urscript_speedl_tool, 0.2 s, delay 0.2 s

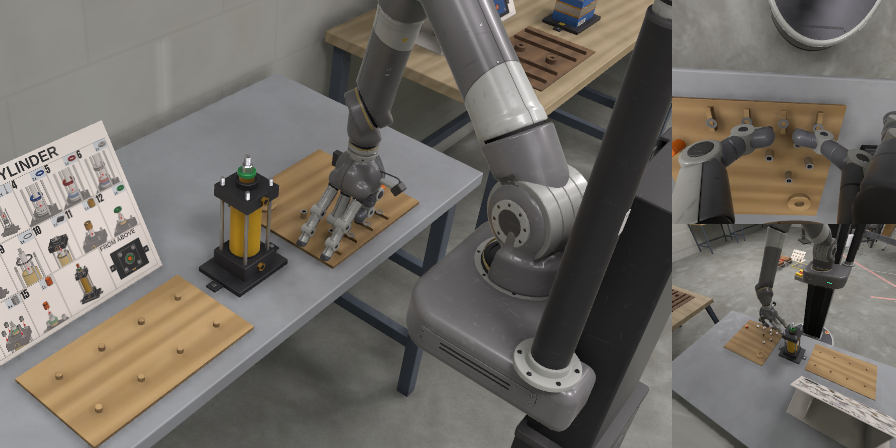R 135 1065 1362, -1 100 -1, -62 -1 -78, 20, tips 0 -23 158, 30 124 157, 0 20 160, -30 124 157. Base. Camera 1101, 6 62 79, 100 -10 0

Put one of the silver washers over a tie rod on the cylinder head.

speedl(in_tool([0.002, 0.001, 0.035, 0.00, 0.00, 0.00]), a=5)
rq_move(221)
set_thumb([0.000, 0.000, 0.000])
set_index([0.000, 0.000, 0.000])
set_middle([0.000, 0.000, 0.000])
set_ring([0.000, 0.000, 0.000])
set_base([0.000, 0.000, 0.00])
